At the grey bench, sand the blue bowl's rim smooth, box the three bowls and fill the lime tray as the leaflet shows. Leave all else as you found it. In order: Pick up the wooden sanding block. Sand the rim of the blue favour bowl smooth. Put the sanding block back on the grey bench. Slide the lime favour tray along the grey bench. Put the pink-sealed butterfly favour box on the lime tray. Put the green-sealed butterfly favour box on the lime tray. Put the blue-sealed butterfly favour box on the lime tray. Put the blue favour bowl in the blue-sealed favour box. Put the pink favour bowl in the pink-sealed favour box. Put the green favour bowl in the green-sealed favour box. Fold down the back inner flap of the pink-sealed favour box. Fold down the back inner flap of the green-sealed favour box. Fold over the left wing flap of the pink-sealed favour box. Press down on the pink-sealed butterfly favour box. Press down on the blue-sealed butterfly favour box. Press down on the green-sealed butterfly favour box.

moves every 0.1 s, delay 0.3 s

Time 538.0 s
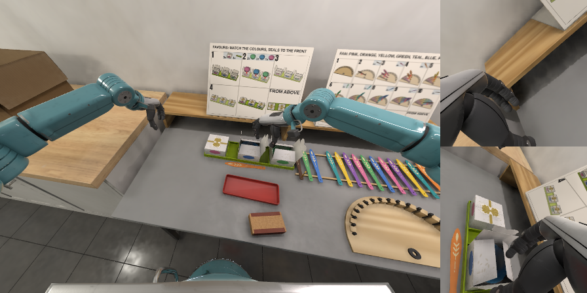C549 R544603350498600500433499574056t515508625i521568625m504591625e613553282 L436599372500600500489500401051t515487624i521420625m504420625e394553286 E500548

R497522512
R493515509500500495500
R490512504501500487500
R490510502502500483500
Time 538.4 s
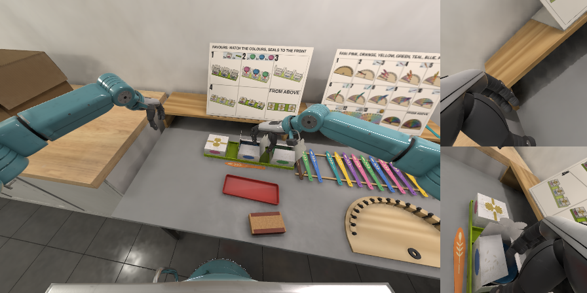C549 R543613352488599499433493574056t515508625i521568625m504591625e612559280 L436599372500600500489500401051t515487624i521420625m504420625e393553286 E500548

R490510501503500482500
R490511501502500481500
R489510501502500483500e476495517
R485506503
